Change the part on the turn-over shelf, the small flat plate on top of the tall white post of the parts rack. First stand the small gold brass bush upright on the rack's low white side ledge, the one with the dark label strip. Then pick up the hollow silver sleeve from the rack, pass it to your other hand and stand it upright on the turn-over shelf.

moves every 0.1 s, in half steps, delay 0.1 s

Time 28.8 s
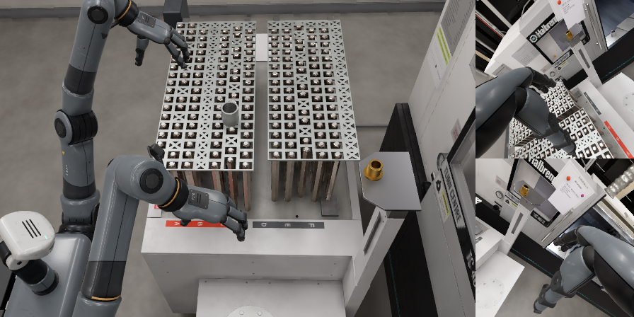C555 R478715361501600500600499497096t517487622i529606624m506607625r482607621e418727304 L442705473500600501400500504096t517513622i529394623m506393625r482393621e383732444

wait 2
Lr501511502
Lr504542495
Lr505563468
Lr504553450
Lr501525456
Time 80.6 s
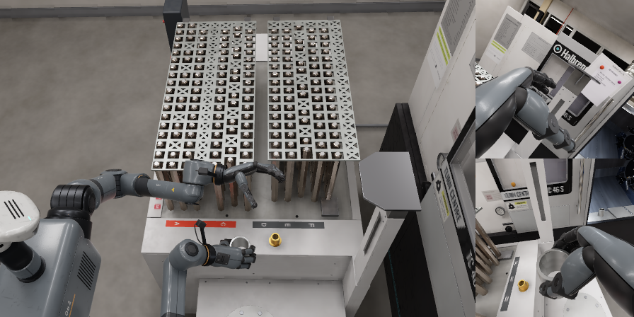C555 R489841404528576559590500457059t517510624i527584625m506587625r484581621e438808299 L508786424570521432429521433096t517510623i529397624m506396625r482396621e381826458

R540414444498520499500e515470480 L476508471t500495501i500504501m500499500
R536406451500514500500e516466478 L462512451t500499500i500501500m500502500
R533402454500508500500e516464478 L448518436
R529398459e515460480 L442518429t500501500
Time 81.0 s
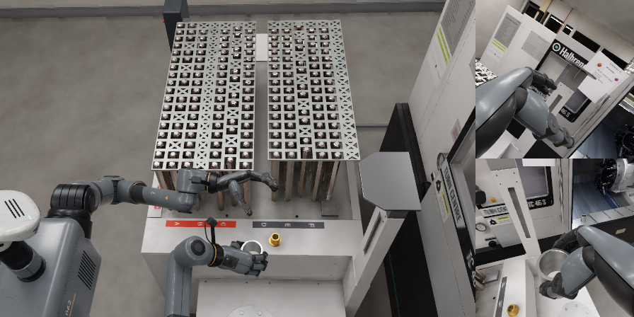C555 R498821392536576554583500445059t517510624i527584625m506587625r484581621e441802294 L502788417570521432429521433090t517506624i528401625m506398625r483400621e378830454

R526398462e515458482 L443520426
R525400464e514458484 L453518427498502499500
R526406467e513460487 L468516432
R521426475e510466491 L495508447
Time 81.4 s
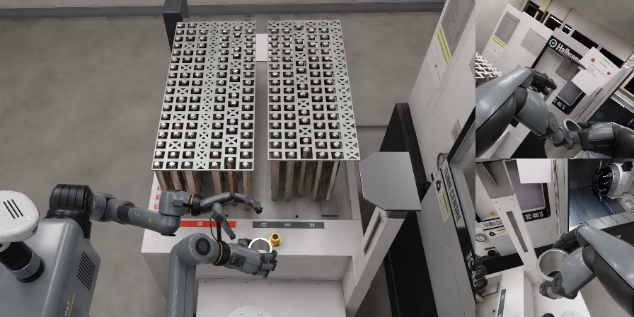C555 R504800384536576554583500444059t517510624i527584625m506587625r484581621e444793289 L491792401571520432429520433090t517507624i528400625m506400624r483400621e369837441

R514448484 L514504467
R507474492 L516502484
R503492499
hold
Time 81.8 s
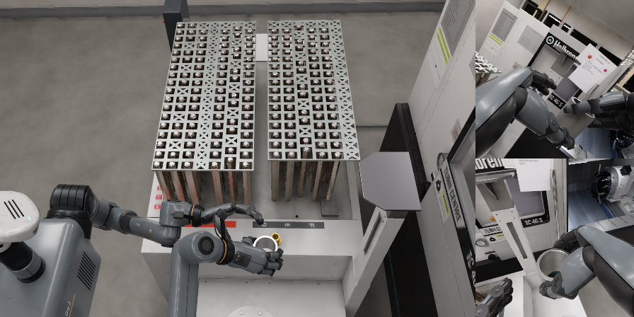C555 R507790380536576554583500444059t517510624i527584625m506587625r484581621e445788288 L493793394570520432429520433090t517507624i528400625m506400624r483400621e372840435

hold
hold
hold
L513502487
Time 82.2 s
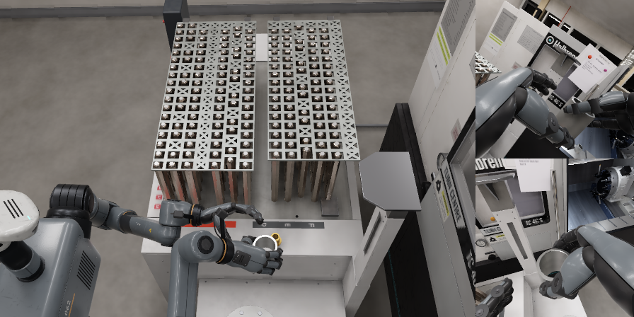C555 R506790381536576554583500444059t517510624i527584625m506587625r484581621e445788288 L492793394570520432429520433090t517507624i528400625m506400624r483400621e372840436

L525506475
L534506467502500501500
L536504464
L533502465
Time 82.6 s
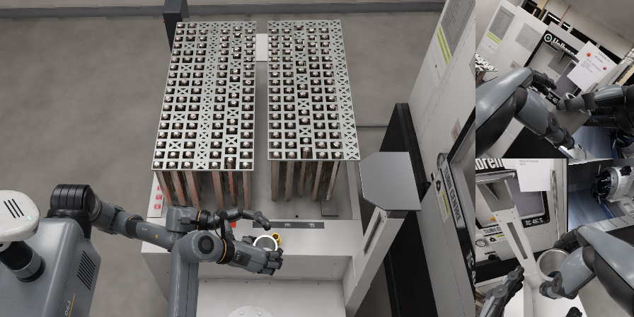C555 R506790381536576554583500444059t517510624i527584625m506587625r484581621e445788288 L499794389570521432429521433090t517507624i528400625m506400624r483400621e378841432

L527500469e536502481
L524498474e532500486
L520498479
L510500489
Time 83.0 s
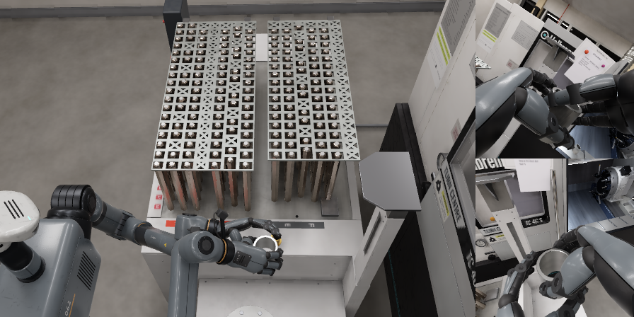C555 R506790381536576554583500444059t517510624i527584625m506587625r484581621e445788288 L505794383570521432429520433090t517507624i528400625m506400624r483400621e386842427

hold
hold
Lt500497500i500504500m500503500r500503500
Lt500495500i499506500m500506500r500505500
hold
